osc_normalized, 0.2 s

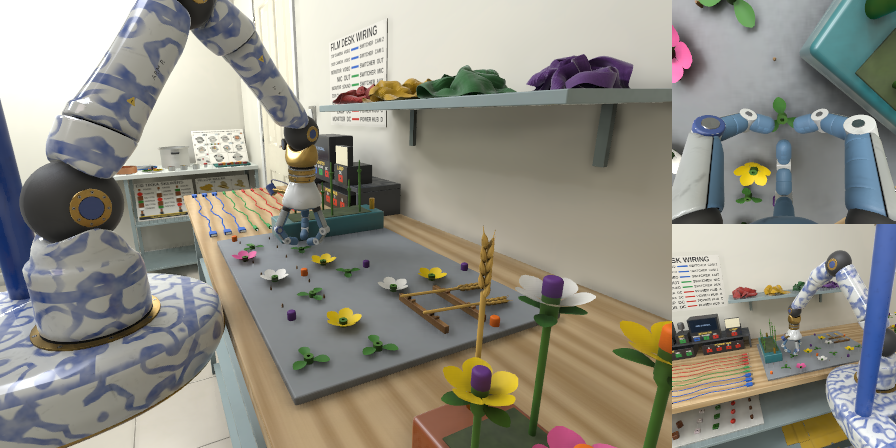R 443 227 34, -1 8 -100, 100 8 0, 25, tips 0 -20 133, 18 10 133, -18 10 133. Base. Camera 177 -592 323, 38 88 -28, 92 -40 -3

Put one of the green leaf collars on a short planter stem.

[-0.005, 0.004, -0.027, 0.000, 0.000, 0.000, 0.69, 0.000, 0.015, 0.003, -0.014, -0.006, 0.000, 0.008, -0.004, 0.003, 0.000, 0.000, 0.000]
